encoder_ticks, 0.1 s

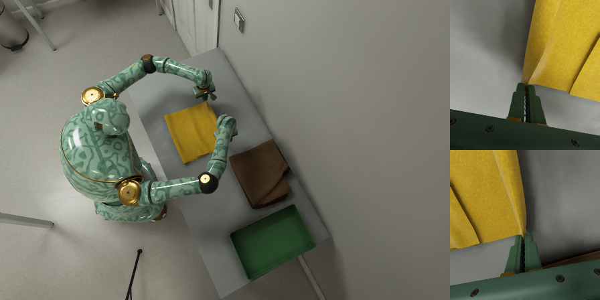R joints 121 25 -104 79 -110 100 -66, 630 -138 848, 4 -1 -100, 100 -3 4, 3. L joints 105 23 -78 76 123 -120 1, 641 131 847, 5 0 -100, -100 3 -5, 4. Torso joints 150. Base. Camera 312 -571 2224, 20 26 -94, 89 -45 6
3423,2328,865,2949,795,3180,1297,3,3240,2311,1159,2913,3445,678,2061,4,150,0,0,2048

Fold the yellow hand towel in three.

3444,2347,870,2997,796,3194,1319,0,3262,2333,1148,2962,3482,664,2100,4,150,0,0,2048
